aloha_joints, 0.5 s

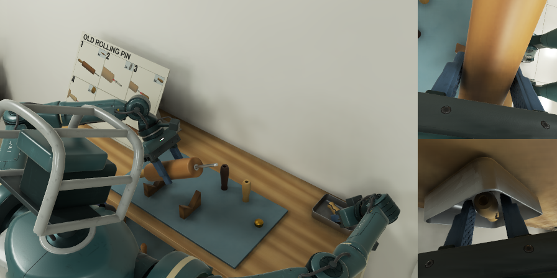R joints 73 41 -72 36 -65 66 -70, 660 -366 880, 38 51 -77, -80 60 0, 33. L joints 94 41 -89 97 -62 68 -47, 463 59 1008, -9 -57 -82, -99 15 0, 54. Torso joints 369. Base. Camera -371 -533 1957, 67 39 -63, 50 -87 -1
[1.639, 0.707, -1.556, 1.690, -1.082, 1.179, -0.816, 0.49, 1.274, 0.724, -1.265, 0.634, -1.134, 1.147, -1.222, 0.30, 0.369, 0.000, 0.000, 0.000]

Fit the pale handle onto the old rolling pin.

[1.642, 0.708, -1.555, 1.691, -1.081, 1.181, -0.814, 0.40, 1.305, 0.783, -1.269, 0.723, -1.146, 1.167, -1.163, 0.30, 0.369, 0.000, 0.000, 0.000]
